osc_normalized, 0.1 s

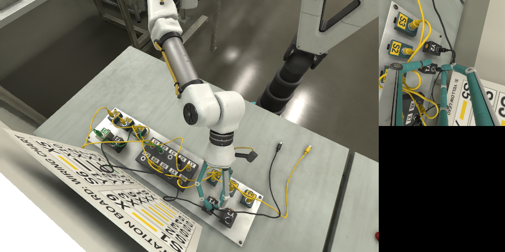R 705 -100 102, 62 28 -73, 78 -33 54, 25, tips 0 -37 200, 4 2 199, -8 12 201. Base. Camera 771 -139 688, -40 -22 -89, -46 89 -2

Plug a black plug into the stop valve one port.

[-0.001, 0.000, -0.008, 0.000, 0.000, 0.000, 0.89, 0.000, 0.000, 0.000, 0.000, 0.000, 0.000, 0.000, 0.000, 0.000, 0.000, 0.000, 0.000]
